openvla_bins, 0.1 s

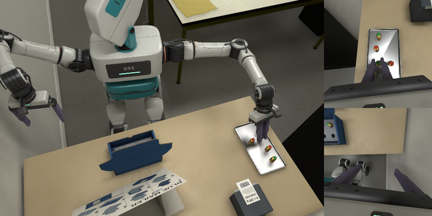R -483 52 976, -2 55 84, -99 12 -10, 128. L 481 142 1134, 18 81 55, -89 38 -27, 20. Base. Camera 1057, 2 -55 -84

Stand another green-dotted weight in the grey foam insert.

128 128 128 128 128 128 255 128 125 124 128 128 128 24 128 128 128
